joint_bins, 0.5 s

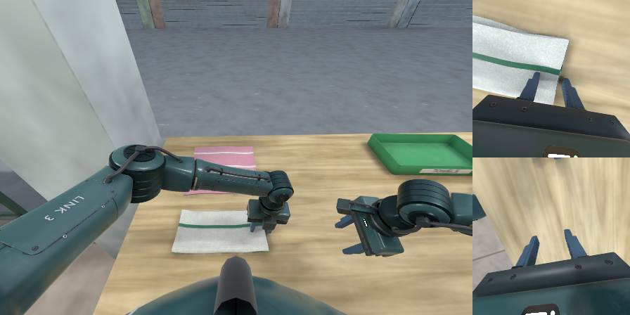R joints 77 81 -100 135 -112 62 -32, 327 -272 918, 18 15 -97, 98 -2 18, 51. L joints 75 -7 -109 72 79 -75 82, 403 -78 821, 1 10 -99, -1 -99 -10, 44. Torso joints 446. Base. Head 0 42. Camera 113 0 1381, 74 0 -67, 0 -100 0

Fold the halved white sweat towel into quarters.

128 128 128 127 129 128 127 118 125 127 127 123 126 130 126 102 128 128 128 128 128 128
